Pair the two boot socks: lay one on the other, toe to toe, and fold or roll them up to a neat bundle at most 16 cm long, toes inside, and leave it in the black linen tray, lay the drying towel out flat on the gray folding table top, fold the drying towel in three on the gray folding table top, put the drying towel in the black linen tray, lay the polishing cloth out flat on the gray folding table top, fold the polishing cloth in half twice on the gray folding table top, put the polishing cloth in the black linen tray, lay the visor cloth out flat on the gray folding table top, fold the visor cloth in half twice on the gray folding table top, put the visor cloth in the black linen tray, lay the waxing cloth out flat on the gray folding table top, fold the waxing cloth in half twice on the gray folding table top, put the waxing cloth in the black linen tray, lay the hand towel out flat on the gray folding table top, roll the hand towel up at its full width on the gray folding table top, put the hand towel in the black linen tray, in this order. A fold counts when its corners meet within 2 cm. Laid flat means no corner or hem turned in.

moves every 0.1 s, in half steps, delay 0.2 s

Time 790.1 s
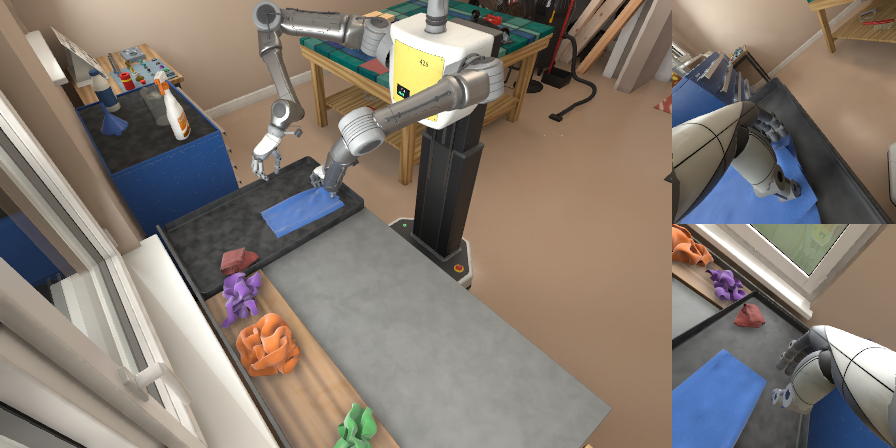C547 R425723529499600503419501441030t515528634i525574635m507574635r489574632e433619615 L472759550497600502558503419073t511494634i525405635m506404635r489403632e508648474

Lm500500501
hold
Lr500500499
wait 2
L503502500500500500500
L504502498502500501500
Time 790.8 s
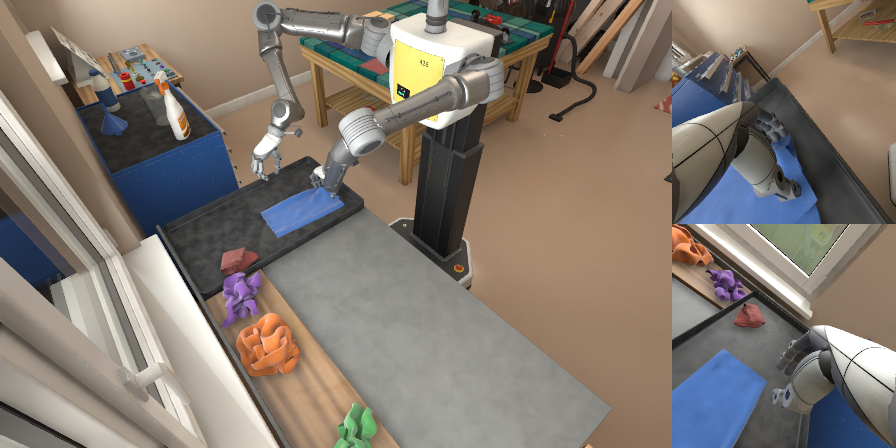C547 R425723529499600503419501441030t515528634i525574635m507574635r489574632e433619615 L473760550497600502558503419073t511494634i525405635m507404635r489404631e508648474

L504502498503500502500
Lm499500500
hold
hold
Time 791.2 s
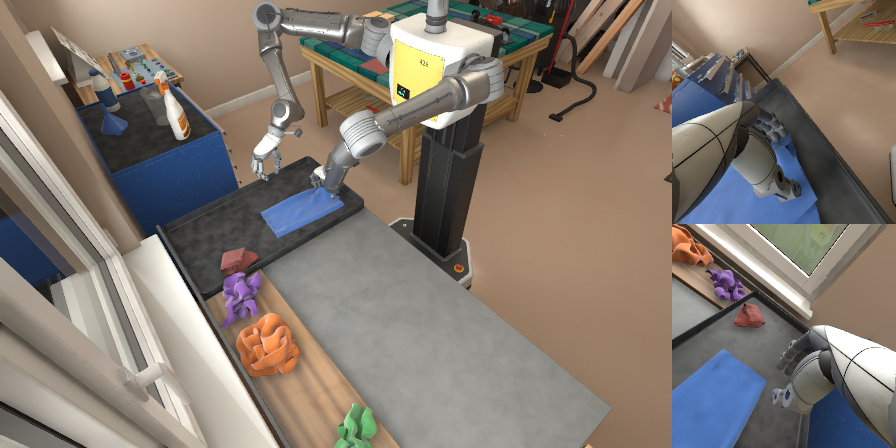C547 R425723529499600503419501441030t515528634i525574635m507574635r489574632e433619615 L473760550495600503558505419073t511494634i525405635m507404635r489404631e509650472

L503502500
Lt500500499
hold
hold
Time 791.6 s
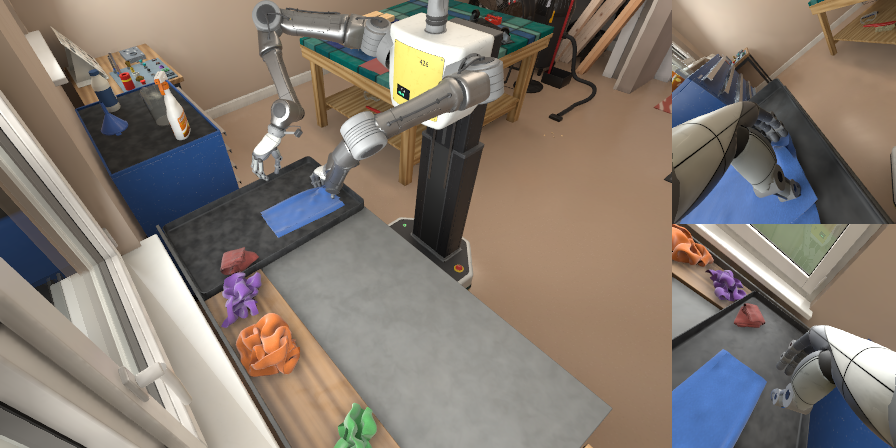C547 R425723529499600503419501441030t515528634i525574635m507574635r489574632e433619615 L473760550495600503558505419073t511494634i525405635m506404635r489404631e509650472

hold
hold
L503502500503500500500m501501501
Lt500499501
L504502498502500501500
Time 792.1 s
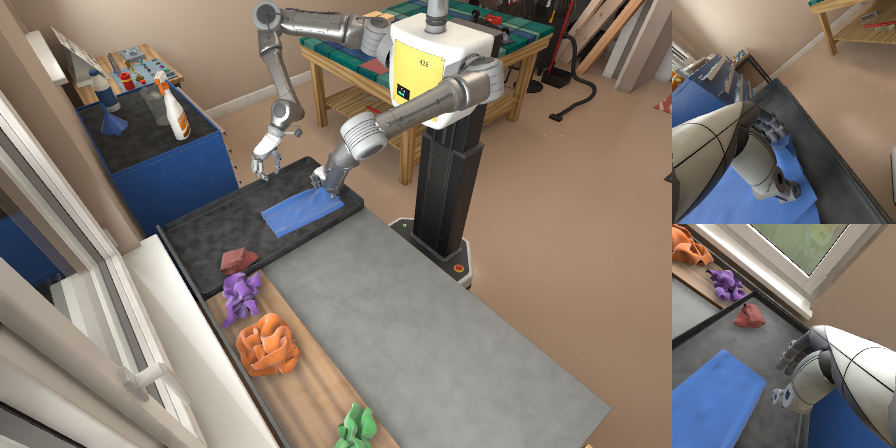C547 R425723529499600503419501441030t515528634i525574635m507574635r489574632e433619615 L473760550495600503558506419073t511494633i525405635m506404635r489404631e509650472

hold
hold
hold
hold
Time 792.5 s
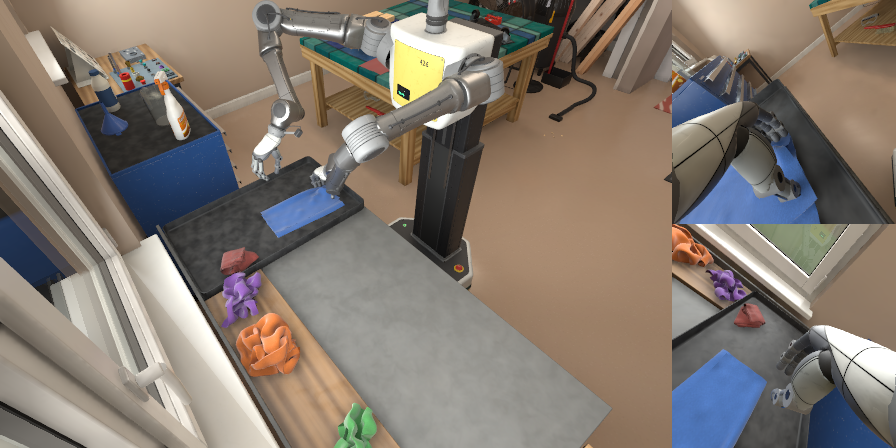C547 R425723529499600503419501441030t515528634i525574635m507574635r489574632e433619615 L473760550495600505558507419073t511494634i525405635m507404636r489404631e510651470

L504502498t500503500i500496500m499497500r500497500
L506502495t499505500i500495500m499494500r500495500
L507502493t499506500m499494500
Lt499506500m500495500
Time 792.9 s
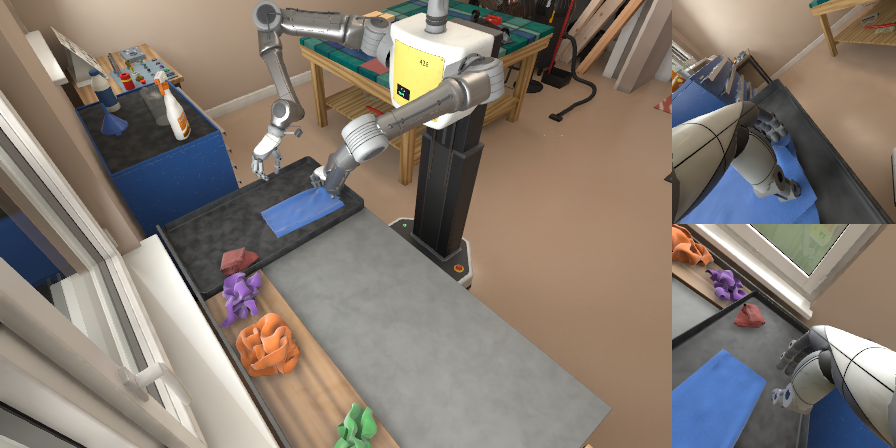C547 R425723529499600503419501441030t515528634i525574635m507574635r489574632e433619615 L473760549495600504558507419075t511494634i525403635m506403636r489402631e510651470

Lm500498499
hold
Lt500499500i499503500r500502500
Lt500491500i499506500m500502500r500505500
Lt500485501i499509501m500504501
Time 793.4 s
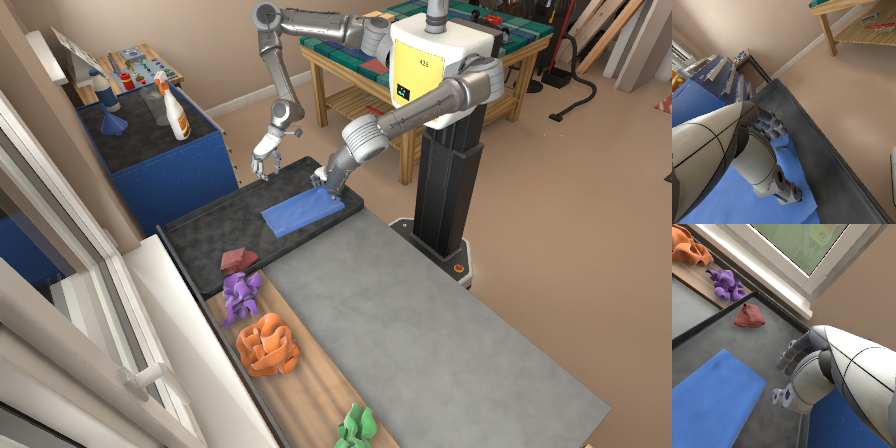C547 R425723529499600503419501441030t515528634i525574635m507574635r489574632e433619615 L473760549495600504558506419084t510499634i525400635m506397635r488399631e510651470

L504500498t500484500i500508500m500505500r500504500
L505502496t500491500i500502500m500502500r500500501
L509502494t498505500i500492500m500497500r500494501
L508502496t498515499i500486500m500493500r500491500
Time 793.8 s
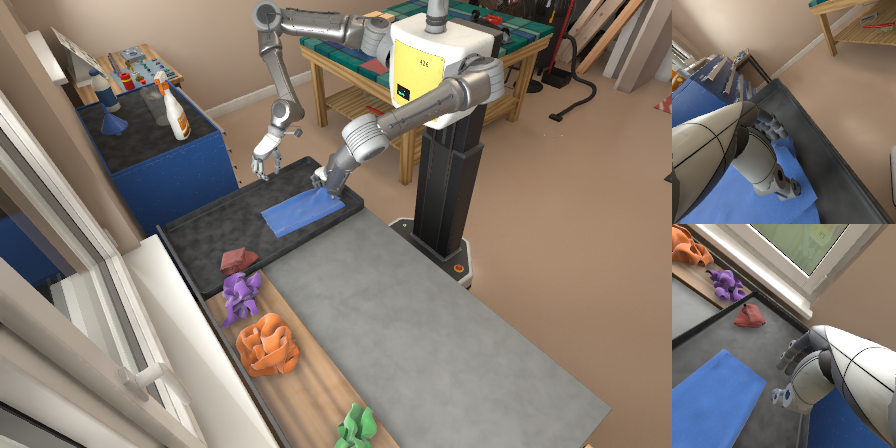C547 R425723529499600503419501441030t515528634i525574635m507574635r489574632e433619615 L473760548495600504558506419069t512490635i524409636m506401635r489404631e510650470

Lt497517499i500488500r500492500
Lt498515498
Lt499510498
Lt499507499
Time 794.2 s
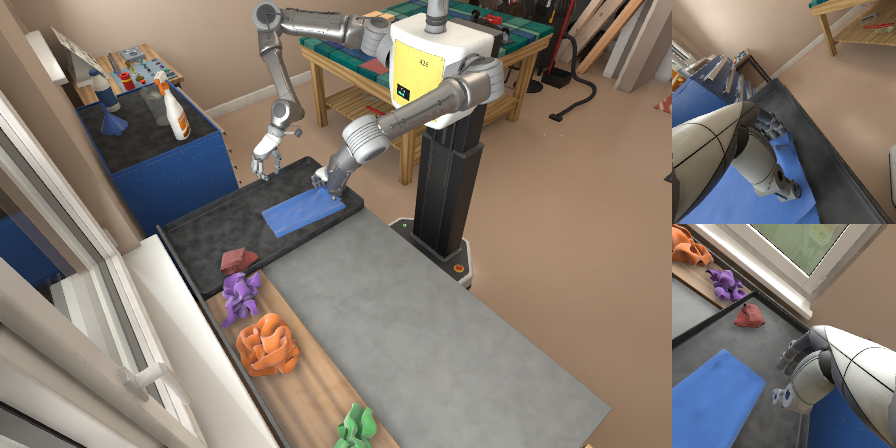C547 R425723529499600503419501441030t515528634i525574635m507574635r489574632e433619615 L474760548495600504558506419085t511498634i524397636m506396635r489396631e510650469

hold
Lt500501500
Lt500499500
L503494500t500498500
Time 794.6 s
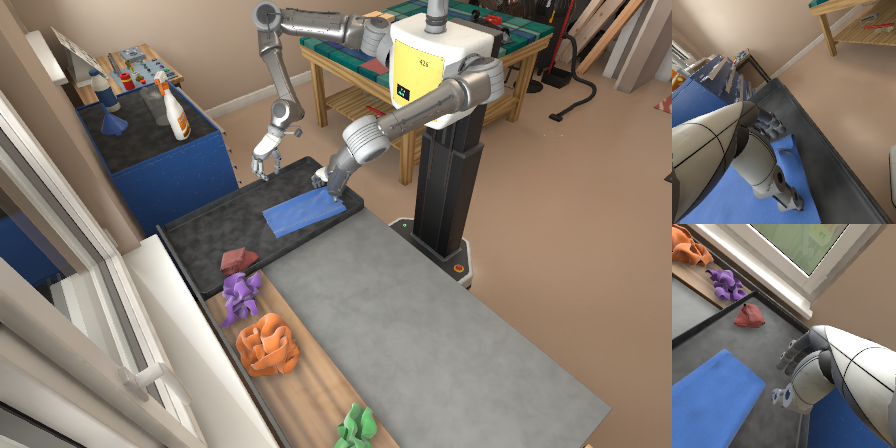C547 R425723529499600503419501441030t515528634i525574635m507574635r489574632e433619615 L474760548495600504558506419097t509508633i524395636m506395635r488394632e511651469

L503484500498500499500t500497501
L501478498497500498500t501496501
L502484501
hold
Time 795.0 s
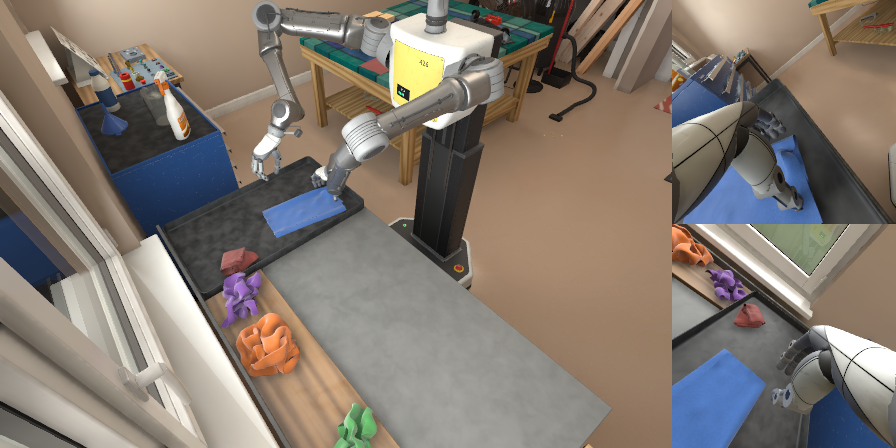C547 R425723529499600503419501441030t515528634i525574635m507574635r489574632e433619615 L474758547496600503558505419095t509506633i524395636m506395635r489394632e510649469

Lt500499500
hold
L503496500t500498500i500502500m500503500r500502500
L503490500500502500500t501494500i500505500m500505500r500505500
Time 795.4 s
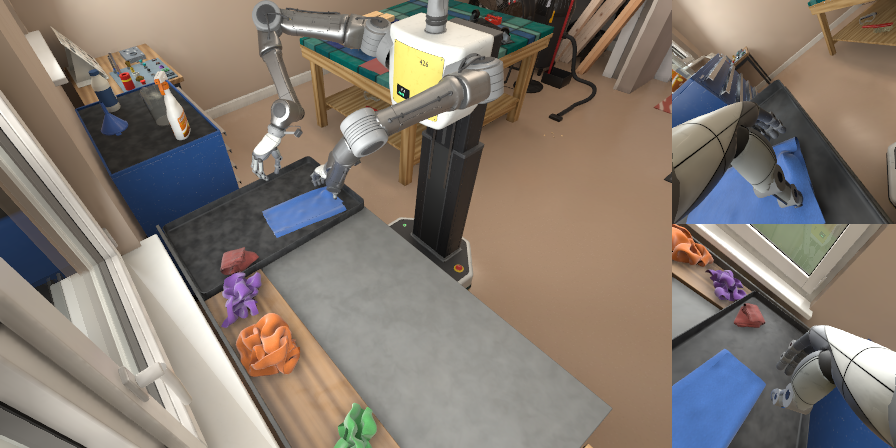C547 R425723529499600503419501441030t515528634i525574635m507574635r489574632e433619615 L474757548496600503558504419092t510503634i524395636m506395635r489394632e509646470

L503484500498506499500t501491500i500508500m500505500r500508500
L503482495497508498500t501495500i500504500m500505500r500504500
L503484492498510499500t501496500i500504500m500505500r500504500
L505490489498512499500i501500500m500501500r500504500
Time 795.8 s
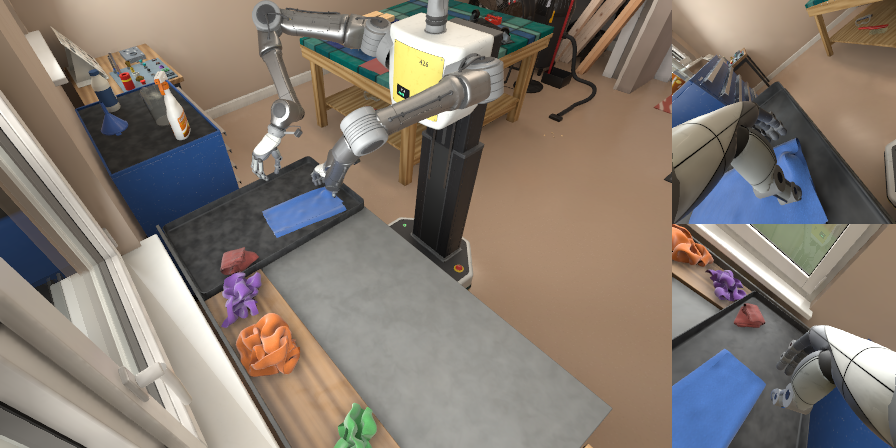C547 R425723529499600503419501441030t515528634i525574635m507574635r489574632e433619615 L474755547497600502556503417079t511496634i524401636m506400635r489400632e509645470

L508498486498514499500t501486500i500507500m500503500
L509502487500514500500t500498500i500501500r500501500
L508506489500510500500t500496500i500501500r500501500
L506510492500506500500t499506500i500499500
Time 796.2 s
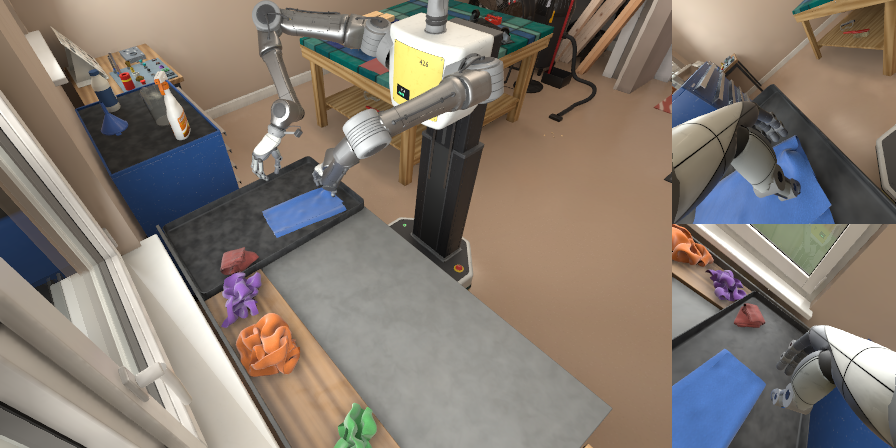C547 R425723529499600503419501441030t515528634i525574635m507574635r489574632e433619615 L475754545498600501548502412068t512489634i525406636m506404635r489404632e511645466

L505514496
L504514498
L504510498t500501500
hold
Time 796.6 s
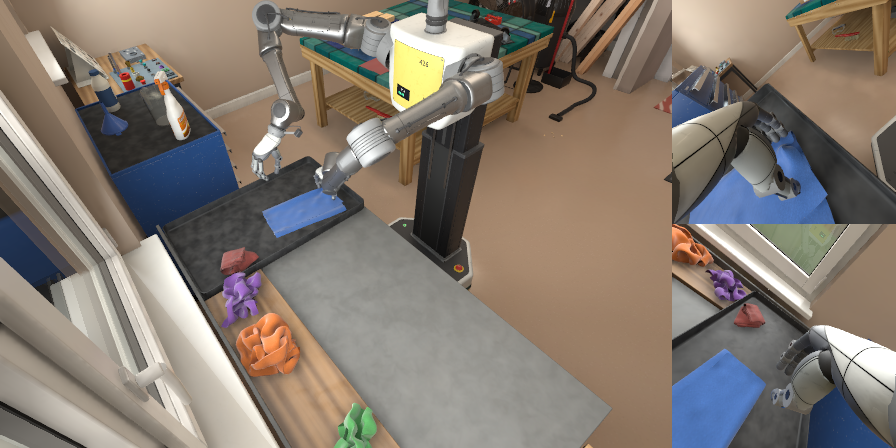C547 R425723529499600503419501441030t515528634i525574635m507574635r489574632e433619615 L476756543498600501544502410071t512492634i525405636m506405635r489405632e513650463

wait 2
L502500501
L502502501
L503504500
L503504500
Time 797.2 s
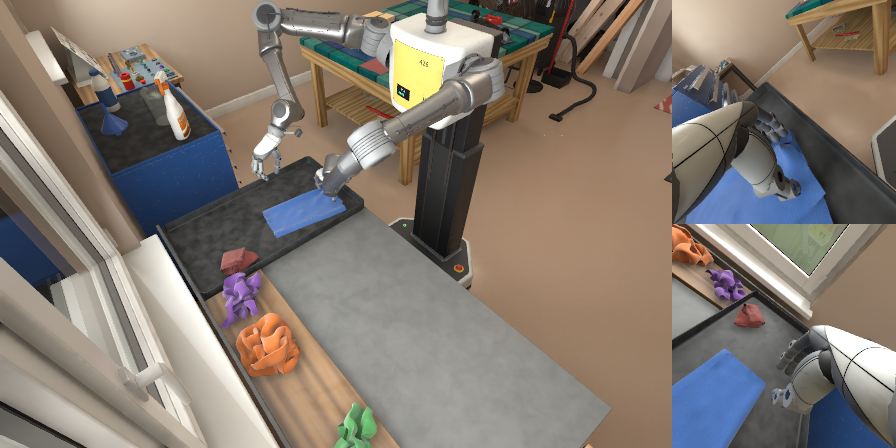C547 R425723529499600503419501441030t515528634i525574635m507574635r489574632e433619615 L476758543498600501545502411071t511493634i525405636m506405635r489405632e514651463

L503504500
L504504501
L504504501
L503504500
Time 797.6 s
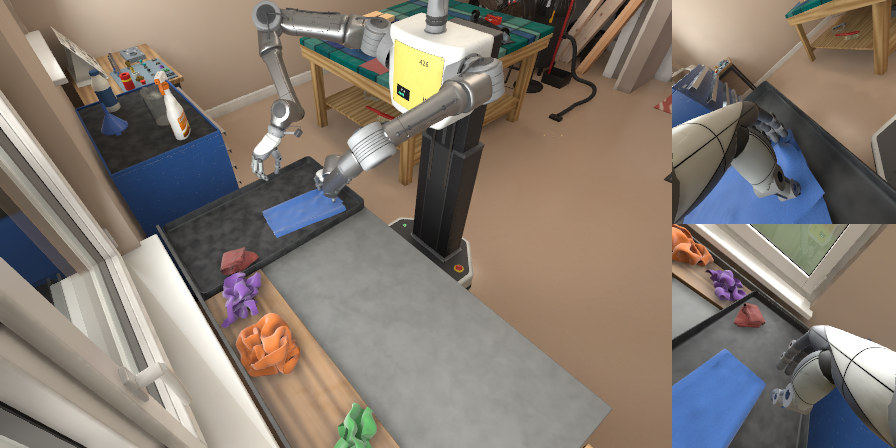C547 R425723529499600503419501441030t515528634i525574635m507574635r489574632e433619615 L476759543498600501545502410071t511493634i525405636m506405635r489405632e514653463

L503506500
L503506500
Lm501500501
L503504500
